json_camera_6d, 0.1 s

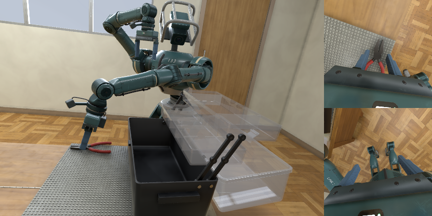R -85 -266 1019, -11 95 29, -77 -27 58, 110. L -279 125 722, -37 91 19, -21 -28 94, 48. Camera 401, 11 -95 -29
{"right": {"position": [-0.085, -0.266, 1.019], "rotation": [-0.629, 0.160, -0.761, -0.770, -0.269, 0.579], "gripper": 0.110}, "left": {"position": [-0.279, 0.125, 0.722], "rotation": [-0.906, -0.307, -0.292, -0.206, -0.284, 0.936], "gripper": 0.048}}

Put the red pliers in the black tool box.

{"right": {"position": [-0.085, -0.266, 1.019], "rotation": [-0.629, 0.159, -0.761, -0.769, -0.269, 0.579], "gripper": 0.110}, "left": {"position": [-0.282, 0.131, 0.723], "rotation": [-0.905, -0.309, -0.291, -0.207, -0.278, 0.938], "gripper": 0.048}}
